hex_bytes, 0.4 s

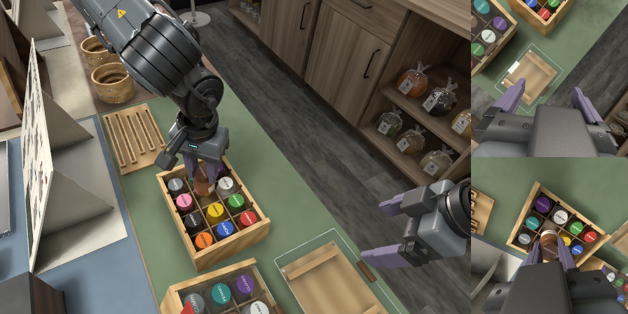R -58 481 358, 0 100 0, 95 0 -32, 33. L 246 447 215, -36 91 23, 54 0 84, 94. Base. Camera 1415, 1 77 64, 100 -1 0

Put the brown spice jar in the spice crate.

7FF80186B800800800AF9800800800800800800000800800800
